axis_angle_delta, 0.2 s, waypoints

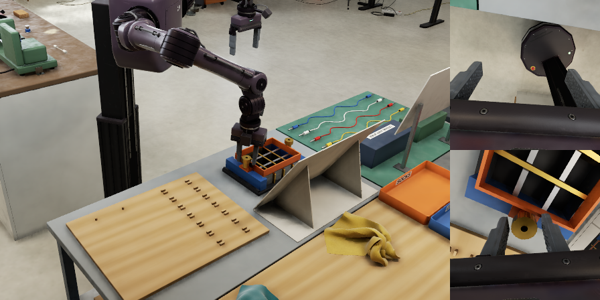R 481 -240 94, -1 0 -100, 100 -7 -1, 42. L 386 48 378, 0 1 -100, -51 -86 -1, 110. Base. Camera 722 -1591 962, -20 83 -52, 97 26 5

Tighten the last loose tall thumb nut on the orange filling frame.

right position: 0.1 0.0 0.1; rotation: 0.03 0.00 1.00 2.3; gripper: 0.5
left position: 0.0 -0.1 0.0; rotation: 0.05 0.10 0.99 0.3
base: 0.0 0.0 0.0
